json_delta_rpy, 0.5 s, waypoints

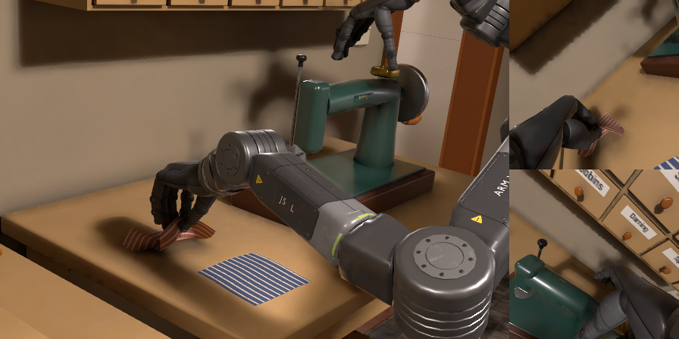R 473 1 272, 0 0 -100, 100 0 0, 96, tips 15 -12 123, 21 106 124, 4 106 125, -13 107 122, -28 104 102. L 505 420 42, 32 -7 -95, -92 20 -33, 0, tips 15 -42 124, 22 -51 126, 4 -47 125, -12 -47 122, -28 -49 109. Camera -182 1167 445, 58 -76 -29, -78 -62 10

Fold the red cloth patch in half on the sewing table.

{"right": {"position": {"x": 0.1, "y": -0.1, "z": -0.1}, "rotation": {"roll": 0.1, "pitch": -0.1, "yaw": 0.0}}, "left": {"position": {"x": -5.7, "y": 1.8, "z": -0.7}, "rotation": {"roll": 0.9, "pitch": 4.1, "yaw": 0.8}, "thumb": {"thumb_x": 1.7, "thumb_y": -17.8, "thumb_z": -7.8}, "index": {"index_x": -2.0, "index_y": 10.9, "index_z": -4.7}, "middle": {"middle_x": 0.6, "middle_y": 5.3, "middle_z": -3.0}, "ring": {"ring_x": 0.0, "ring_y": -0.7, "ring_z": 0.0}, "little": {"little_x": 0.1, "little_y": -0.3, "little_z": 0.0}}}
